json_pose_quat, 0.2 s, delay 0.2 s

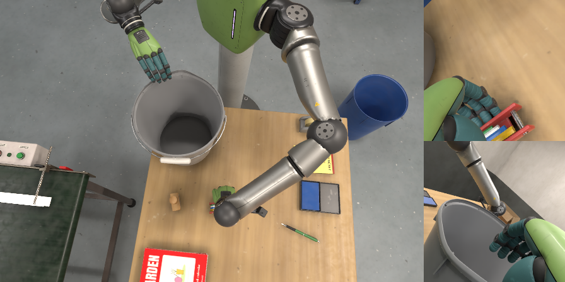R 389 17 285, 11 45 -89, 23 86 46, 52, tips 15 13 124, 21 81 126, 4 80 125, -12 81 122, -28 85 109. L 524 432 27, 23 20 -95, 71 64 31, 35, tips 15 -19 125, 21 -69 125, 4 -69 124, -12 -68 121, -28 -66 109. Camera 631 460 1027, -23 -22 -95, -69 72 0
{"right": {"position": [0.389, 0.017, 0.285], "rotation": [0.028, 0.125, 0.963, 0.236], "gripper": 0.052, "thumb": [0.015, 0.013, 0.124], "index": [0.021, 0.081, 0.126], "middle": [0.004, 0.080, 0.125], "ring": [-0.012, 0.081, 0.122], "little": [-0.028, 0.085, 0.109]}, "left": {"position": [0.524, 0.432, 0.027], "rotation": [0.068, 0.403, 0.902, 0.139], "gripper": 0.035, "thumb": [0.015, -0.019, 0.125], "index": [0.021, -0.069, 0.125], "middle": [0.004, -0.069, 0.124], "ring": [-0.012, -0.068, 0.121], "little": [-0.028, -0.066, 0.109]}}

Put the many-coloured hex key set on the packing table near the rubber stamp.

{"right": {"position": [0.390, 0.025, 0.235], "gripper": 0.039, "thumb": [0.015, 0.020, 0.124], "index": [0.021, 0.073, 0.126], "middle": [0.004, 0.071, 0.125], "ring": [-0.012, 0.072, 0.122], "little": [-0.028, 0.077, 0.109]}, "left": {"position": [0.524, 0.431, 0.027], "rotation": [0.067, 0.404, 0.902, 0.140], "gripper": 0.053, "thumb": [0.015, -0.009, 0.123], "index": [0.021, -0.083, 0.125], "middle": [0.004, -0.082, 0.125], "ring": [-0.012, -0.082, 0.121], "little": [-0.028, -0.081, 0.109]}}
